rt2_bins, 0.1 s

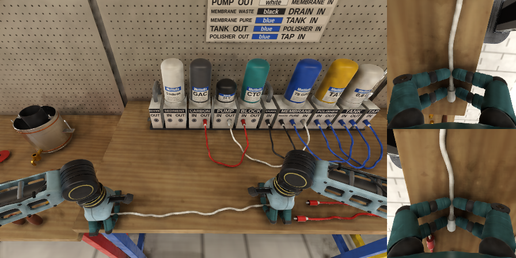R 360 -238 -8, 1 1 -100, 100 5 1, 1, tips 19 -8 109, 19 9 109, -19 13 108, -19 -14 108. L 333 249 -8, 0 0 -100, -100 -6 0, 1, tips 19 8 109, 19 -9 109, -19 -14 108, -19 13 109. Base. Head 0 45. Camera 132 0 569, 71 0 -71, 0 -100 0

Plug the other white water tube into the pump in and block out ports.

0 128 128 129 128 128 128 255 128 128 128 128 128 128 128 128 128 128 128 128 128 128 129 128 128 128 255 128 128 128 128 128 128 128 128 128 128 128 128 128 128 128 128 128
